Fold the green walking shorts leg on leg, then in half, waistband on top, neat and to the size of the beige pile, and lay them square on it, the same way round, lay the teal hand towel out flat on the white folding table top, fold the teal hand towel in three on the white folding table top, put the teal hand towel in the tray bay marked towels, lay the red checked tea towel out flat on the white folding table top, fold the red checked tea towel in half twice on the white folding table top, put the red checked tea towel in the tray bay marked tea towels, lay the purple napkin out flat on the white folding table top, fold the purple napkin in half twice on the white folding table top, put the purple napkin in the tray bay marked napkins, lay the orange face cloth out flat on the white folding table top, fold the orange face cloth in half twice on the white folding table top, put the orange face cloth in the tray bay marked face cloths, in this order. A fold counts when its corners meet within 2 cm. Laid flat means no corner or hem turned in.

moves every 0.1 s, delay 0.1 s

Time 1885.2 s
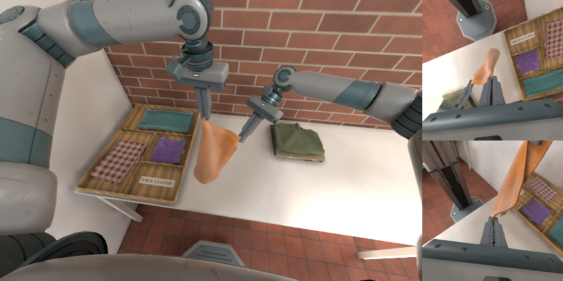C551 R526620347449578464445502583003e620558312 L493585343506600507405504531003e405530340 E508550

R507490506504510495500 L495501509495475496500
R507491507503510495500 L495501509496476496500
R506490507503510495500 L495501510496476497500
R506490508503510494500 L495501510496476497500
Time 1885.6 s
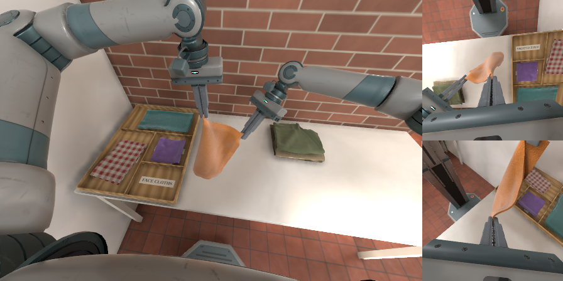C551 R529617350450583474455501589003e624552309 L491586347509600503400509502003e401531339 E508550

R505490508503510494500 L495501511496476497500
R505490508503510494500 L495501511496476497500e492502497
R504490508503510494500 L496502512496475496500e492502497
R504489508503510494500 L496502513496475497500
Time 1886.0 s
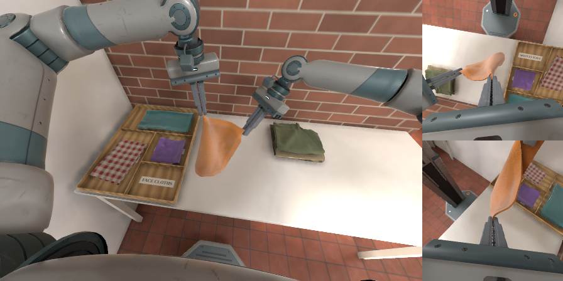C551 R530614353453586482465501594003e625547308 L490586351512599501404512476003e399532338 E508550

R505489508503510493500 L495503513496475497500
R506489509503510493500e496480501 L495504514495476498500
R506490509502510493500 L494504514495476499500
R506489509502510492500 L494504516495476499500
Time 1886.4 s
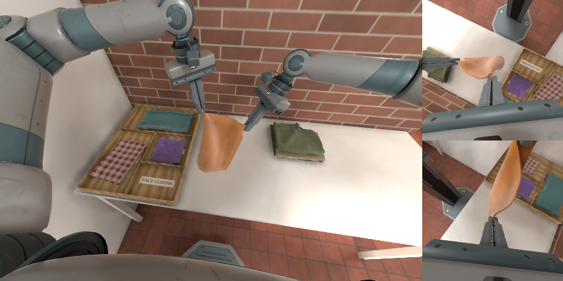C551 R532611356457590488474500597003e625543308 L489588355514599500412513453003e397533338 E508550

R507490509501510492500 L494505517496476499500
R507489509501510492500 L494506517496475499500
R507489509501510492500 L495507518496475499500
R506489510501510492500 L496508518496475499500e502503501
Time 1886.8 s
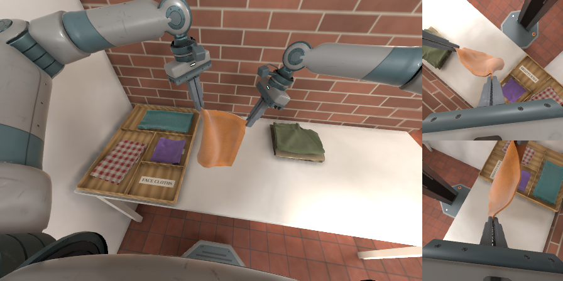C551 R534608359464593494485501599003e623537308 L487589360515599499428510432003e396534338 E508550

R506489512501510492500 L497509519496476499500
R506490513501510492500 L497510520496476499500
R507491514501509492500 L497510522496476500500
R506491515501509492500e484484507 L497511524496477500500
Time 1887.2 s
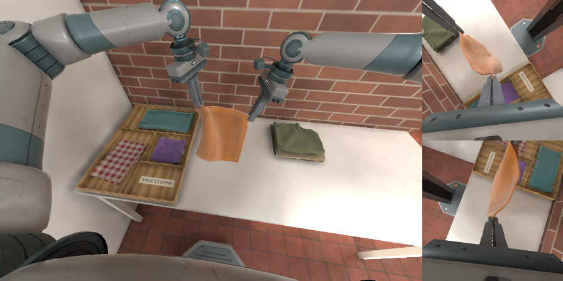C551 R536604363473596498497501600003e620530309 L486592367517599498451507413003e396535338 E508550

R506492518501509492500e481485510 L498511526496479500500
R507492521500509491500e478486512 L499512529497481500500
R508493525500508491500e474489514 L499513531497482500500
R508493527500508491500 L500514533498483500500
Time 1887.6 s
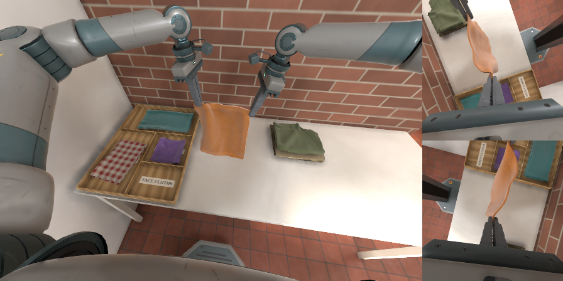C551 R538603369480598501506501600003e616527311 L485597375517598497468503405003e397537339 E508550

R507493525500507492500 L500512529498485500500
R506494520500506493500 L500509524499488500500
R504496512 L500504515
L500502507500496500500
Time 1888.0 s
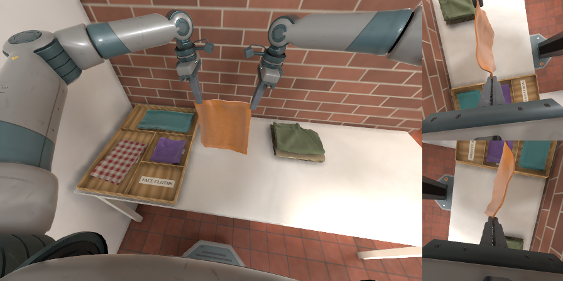C551 R540601376488599501513501599003e608524314 L485600384517598497484500401003e401539340 E508550

R501498501
hold
hold
hold
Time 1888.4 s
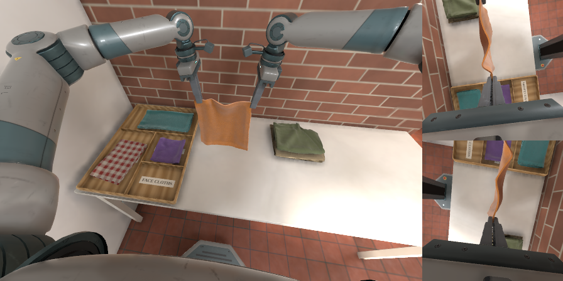C551 R541601378490599501514500599003e607523316 L485601386518598498486500401003e402540341 E508550

hold
L501499499500499500500
hold
L502498498
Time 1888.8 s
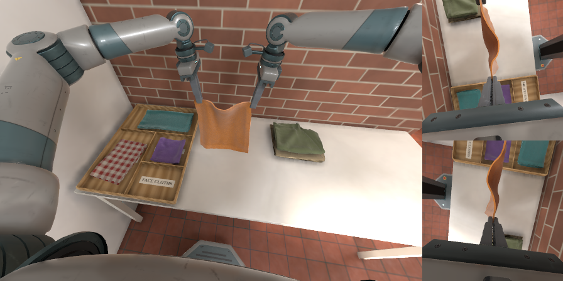C551 R541601378490599501514500599003e607523316 L485601386518598498486500401003e402540341 E508550

hold
hold
hold
hold
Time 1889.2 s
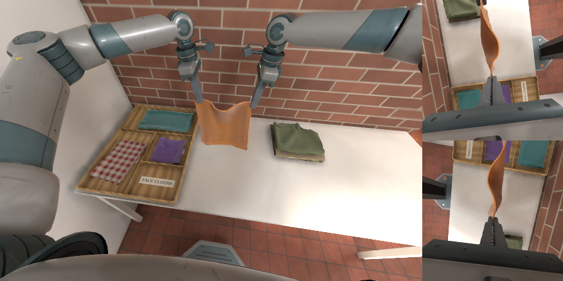C551 R541601378490599501514500599003e606523316 L486601386518598498486500401003e402540341 E508550

hold
hold
hold
hold
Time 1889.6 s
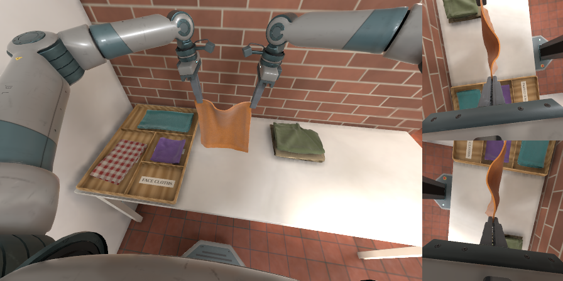C551 R541601378490599501514500599003e607523316 L486601386518598498486500401003e402540341 E508550

hold
hold
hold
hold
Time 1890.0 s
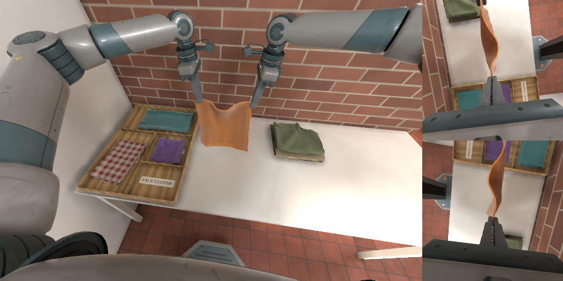C551 R541601378490599501514500599003e607523316 L486601386518598498486500401003e402540341 E508550

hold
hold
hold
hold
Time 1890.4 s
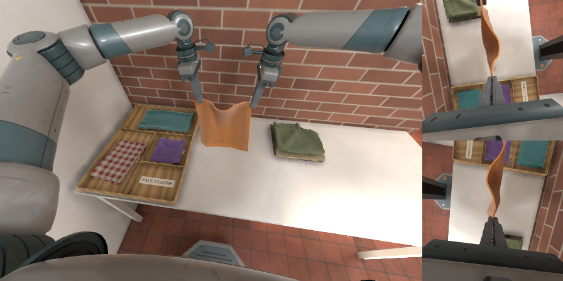C551 R541601378490599501514500599003e607523316 L486601386518598498486500401003e402540341 E508550

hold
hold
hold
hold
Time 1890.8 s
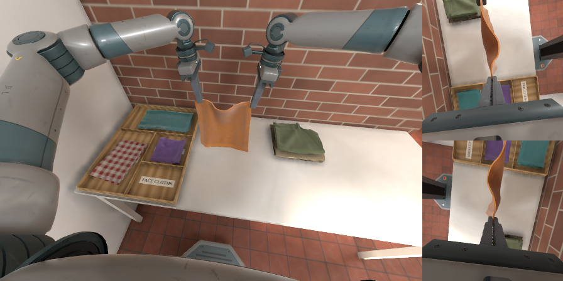C551 R541601378490599501514500599003e607523316 L486601386518598498486500401003e402540341 E508550

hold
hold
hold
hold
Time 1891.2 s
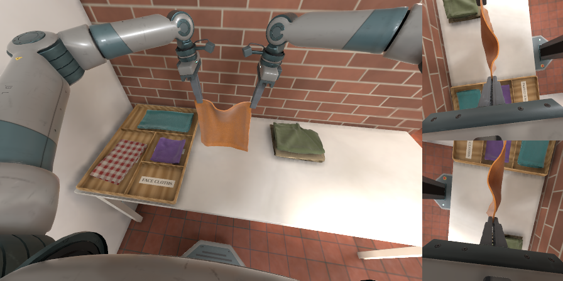C551 R541601378490599501514500599003e607523316 L486601386518598498486500401003e402540341 E508550

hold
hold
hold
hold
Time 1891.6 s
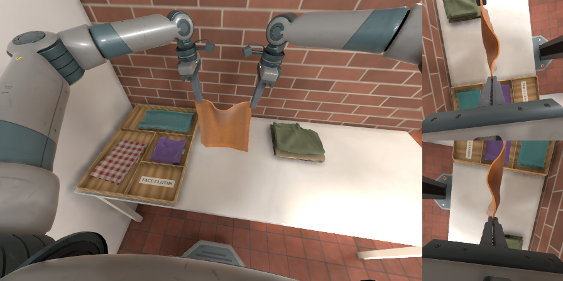C551 R541601378490599501514500599003e607523316 L486601386518598498486500401003e402540341 E508550

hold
R504500505500500499500 L501501505500500501500
R508502512500500498500 L503502511
R513505518499500496500 L505505519500500502500
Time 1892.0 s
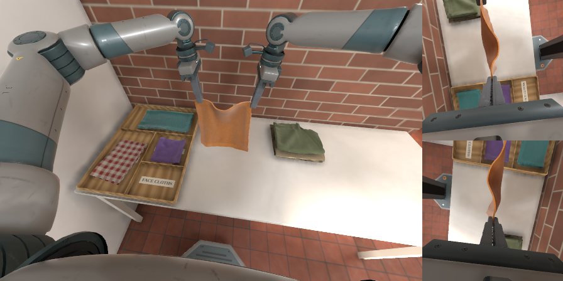C551 R542601379491600501514500599003e606524316 L486601387517599497486500401003e404540342 E508550

R515508522499500495500 L506507524
R515510523499500494500 L507510525501500502500e526503508
R515512522500500493500 L507512523501500502500
R513513519 L508514519502500502500
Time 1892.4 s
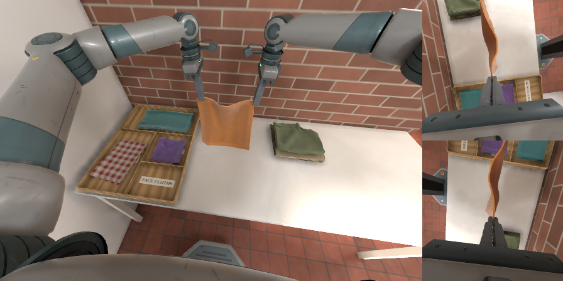C551 R546604386496600500514501599003e601526319 L488604395515599497486499401003e410541344 E508550

R513515517501500495500e485510509 L507516516
R512518515502500497500e489512508 L507520514503499501500
R510521514503500498500e492514507 L507522513503499500500
R509524511e496517505 L506524511
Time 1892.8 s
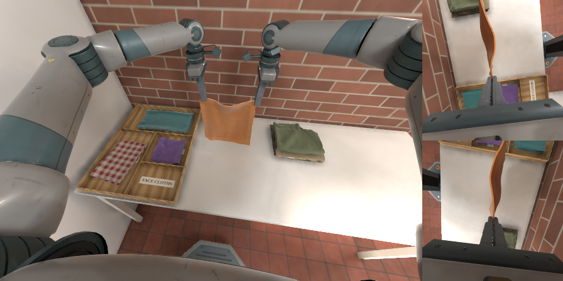C551 R550610392500600501514499599003e598530321 L490610400514599499486501401003e415544345 E508550

R508525507503500500500e499517504 L504524508503500499500
R505524499504500500500 L502522500504500499500
R502522490504501500500 L500522490504500499500
R500520478505500499500 L498519479505500499500
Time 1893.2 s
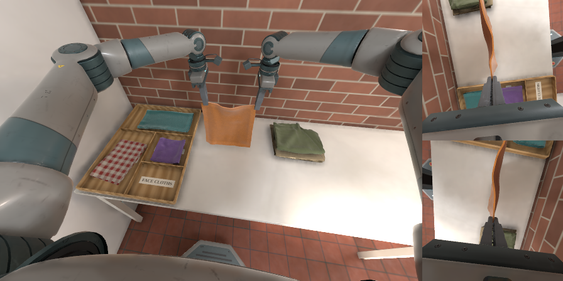C551 R551617393500600504514496599003e598532321 L491617402514599502486504401003e416547345 E508550

R498519470505500499500 L496518471
R497519464505500499500 L496518466504500499500
R496520463504500500500e518501491 L495520464504499499500
R496522463503500500500 L496523465
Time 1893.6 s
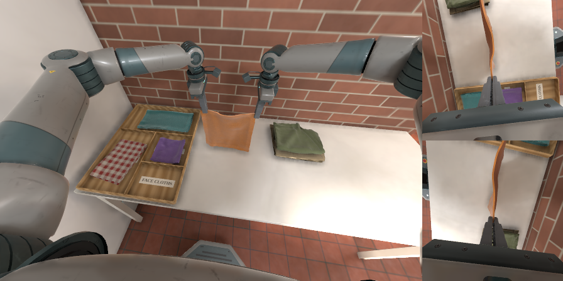C551 R551623385502600509514491599003e605533319 L490623394515599507486509401003e409550344 E508550

R495524464503500500500 L496525465503500499500e483510495
R494527465503500500500 L495528465503500499500
R494530466 L494529464
R494533466502500500500 L494531464503500500500
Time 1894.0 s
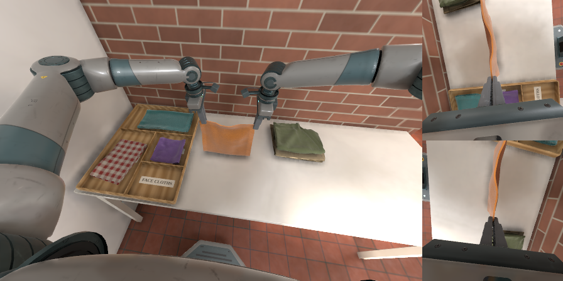C551 R549632373502599513514487598003e611534316 L489632382516598511486513402003e400553341 E508550

R495535465502500500500 L495533464503500500500
R495535464503500500500 L495534465503500500500
R495534464503500500500e503516501 L496535464503500499500
R495534463503500500500 L496534464503500499500
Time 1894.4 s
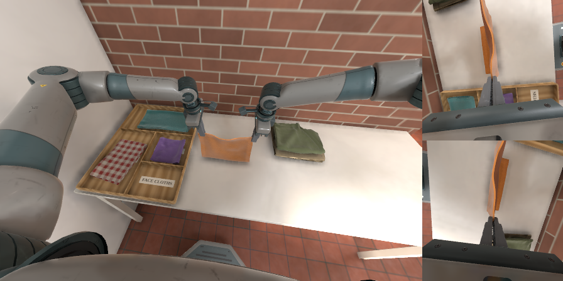C551 R548643363502599516514484598003e613539315 L487643371516598514486516402003e396559339 E508550

R495533464503500500500 L497534464503500499500
R494532464503500500500 L497533464503500499500
R494532465503500500500 L497532464504500499500
R495532465504500500500 L496531465504500499500
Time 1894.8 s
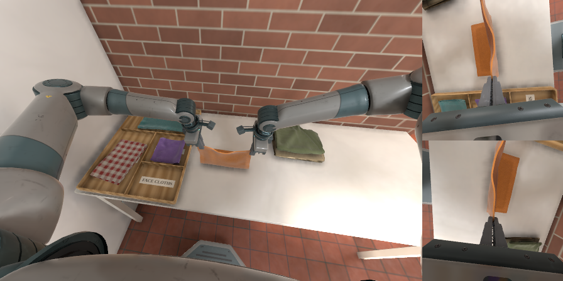C551 R546655352503598519514480597003e614546316 L486654361517597517487520403003e393567337 E508550

R495533464504500499500 L496531465504500500500
R495533464504500499500 L496531466504500500500
R495533465504500500500e495532502 L497532466504500500500
R496532466504500500500 L497531466504500499500e499527493
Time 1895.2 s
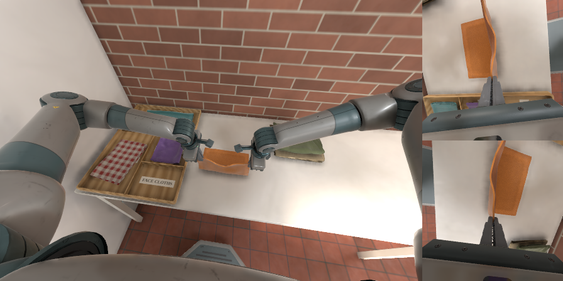C551 R545664343504597523514477596003e614553316 L485663352517596521487523404003e392574336 E508550

R496531467504500500500 L497530467504500499500
R496527469504500500500 L496526468504500499500
R497525470504500499500 L496525469504500499500
R497522471504500499500e501539493 L495522470504500499500
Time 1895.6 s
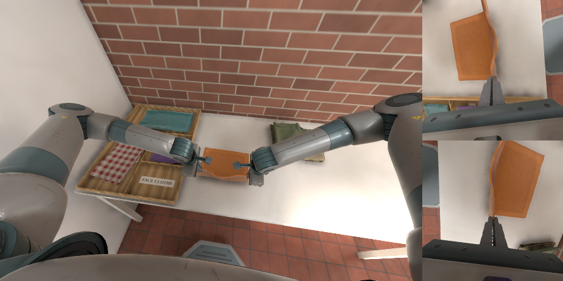C551 R544673333504596527514473595003e613562316 L484672342518595525487527405003e392582333 E508550

R496520471504500499500e504543489 L494521472504500499500
R496520472504500500500e503543488 L495520472504500499500
R496519473504500500500e500537490 L495519473504500500500
R497517477 L496517476504500500500
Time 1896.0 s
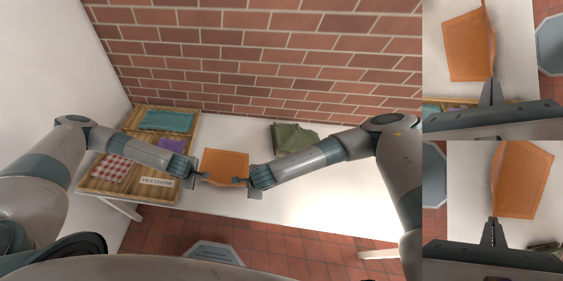C551 R543680325504595531513469594003e614575314 L482679333518594529487531406003e390590330 E508550

R498512481503500500500 L498513481
R499507487
R499503492 L500504493
hold
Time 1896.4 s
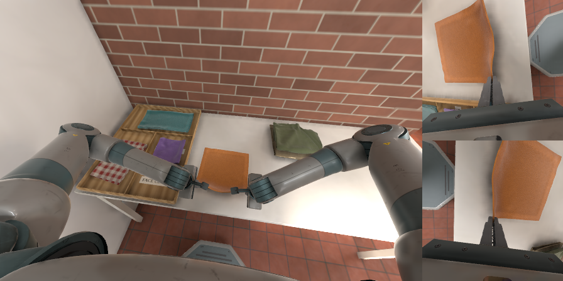C551 R542684319504594534513466593003e613584312 L481684328518593531487534407003e391597327 E508550

hold
hold
L499499499501500500500
hold
R500500497 L499499497
